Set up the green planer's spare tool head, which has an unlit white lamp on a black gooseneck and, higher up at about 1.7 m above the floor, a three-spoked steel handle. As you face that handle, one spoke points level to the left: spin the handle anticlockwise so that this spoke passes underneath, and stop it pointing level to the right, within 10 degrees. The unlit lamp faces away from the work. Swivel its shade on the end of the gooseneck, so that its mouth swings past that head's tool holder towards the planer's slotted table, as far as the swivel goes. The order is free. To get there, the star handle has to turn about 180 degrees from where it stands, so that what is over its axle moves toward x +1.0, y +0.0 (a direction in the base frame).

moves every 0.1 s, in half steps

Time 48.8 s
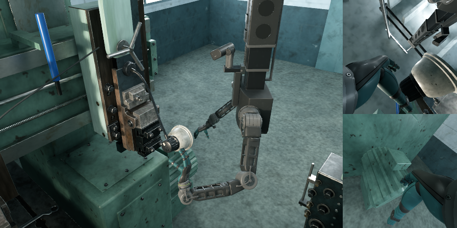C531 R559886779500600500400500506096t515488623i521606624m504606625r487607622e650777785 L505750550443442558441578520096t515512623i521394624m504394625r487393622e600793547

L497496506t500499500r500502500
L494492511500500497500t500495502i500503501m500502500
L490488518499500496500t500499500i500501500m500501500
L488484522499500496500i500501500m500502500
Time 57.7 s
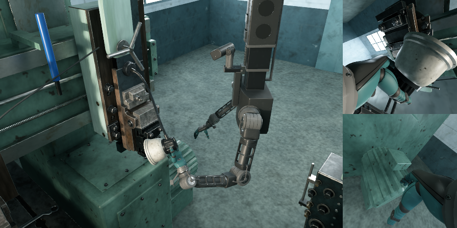C531 R559886779500600500400500506096t515488623i521606624m504606625r487607622e650777785 L496741562475404507527486405074t518500626i519408625m503414625r487417621e597807570

L494502503490470512500
L494502500491476508500t481463497m501501500
Lt479463496r500501500
Lt478463496i507523500r500505500
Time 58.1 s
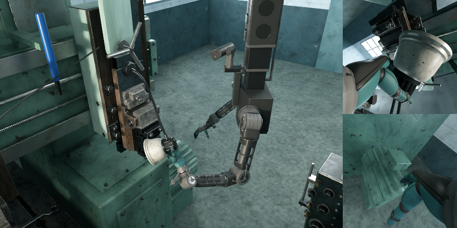C531 R559886779500600500400500506096t515488623i521606624m504606625r487607622e650777785 L496741562479403508537485408074t521500626i517408625m504414626r487412622e596807572

hold
Lt478462496r500498500
L494500500496488501500t491481501i504512501r500497500
Lt501500500i500501500m500501500r500498500
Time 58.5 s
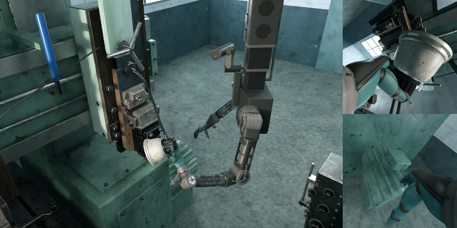C531 R559886779500600500400500506096t515488623i521606624m504606625r487607622e650777785 L496741562479403508536485408075t520500626i517408625m504414626r487414622e596807573

L494500500497490500500t501502500i500498500m500498500r500498500
L496500498499494499500t500503500i500496500m500495500r500496500
L497500497500498497500t498505499i502488499m500482500r500484500
L497500497502504496500t495506498i503487498m501483499r500482500
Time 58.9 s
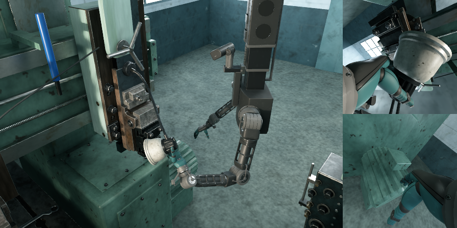C531 R559886779500600500400500506096t515488623i521606624m504606625r487607622e650777785 L496741562478403508537484408087t521506625i516402625m503408626r487408622e597807573

L499500499503508494500t494507497i504490498m501486499
L501498499504512493500t496505498i504496498r500494499
L506498500506516492500i505498499
L508496500507518490500i502501501
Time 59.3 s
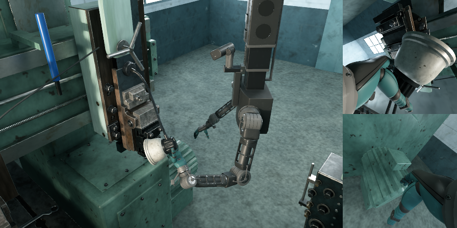C531 R559886779500600500400500506096t515488623i521606624m504606625r487607622e650777785 L496741562473404507528486405096t515512623i521392622m504394625r487394622e597807570

L511496500507514493500i500503502
L514494500504506496500i498503501
L521490499i499502501
L528488498
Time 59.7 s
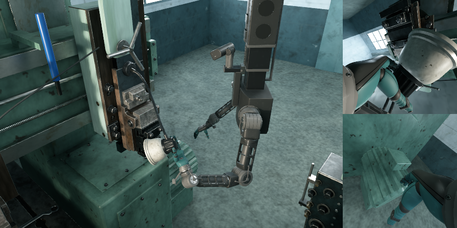C531 R559886779500600500400500506096t515488623i521606624m504606625r487607622e650777785 L499740562470405505521488403096t515513623i521394624m504394625r487393621e600807569

L537484495
L544478494
L550474491
L550474488
